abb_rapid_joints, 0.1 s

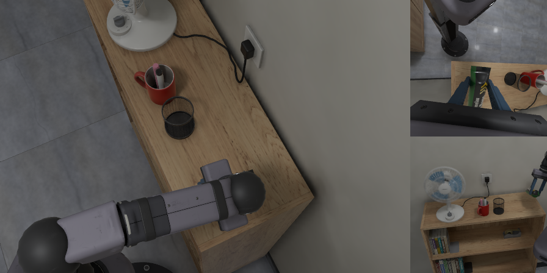R joints 52 5 101 17 82 -5, 325 -208 1230, 15 28 -95, 75 60 29, 50. Torso joints 930. Camera 80 -293 2202, 36 13 -92, 33 -94 0
MoveAbsJ [51.5,4.9,100.8,16.8,82.1,-4.6], vmax, fine, tool0;
g_MoveTo 49.8;
Set_torso [930.0];

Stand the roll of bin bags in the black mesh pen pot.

MoveAbsJ [50.5,9.7,92.2,20.4,91.5,4.0], vmax, fine, tool0;
g_MoveTo 39.8;
